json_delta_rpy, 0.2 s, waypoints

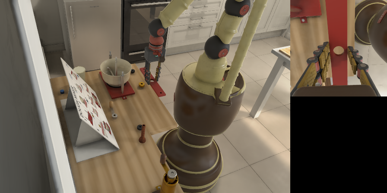R 350 154 161, -1 1 -100, -88 -47 0, 39. Base. Camera 344 1164 912, 3 -75 -66, -99 -10 7

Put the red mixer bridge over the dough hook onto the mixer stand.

{"arm": {"position": {"x": 39.7, "y": -22.8, "z": 30.6}, "rotation": {"roll": -0.6, "pitch": 0.0, "yaw": 0.3}, "grip": 0.23}}
